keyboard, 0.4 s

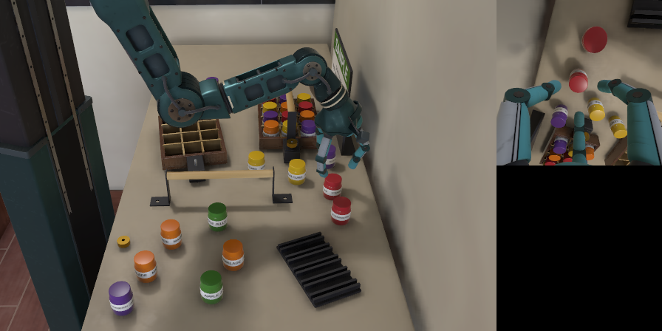R 185 698 973, -1 100 1, -100 -1 10, 66, tips 0 -41 152, 36 21 152, -36 21 153. Base. Camera 1632, 0 59 81, 100 1 0

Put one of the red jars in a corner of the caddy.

> d2 f9 s2
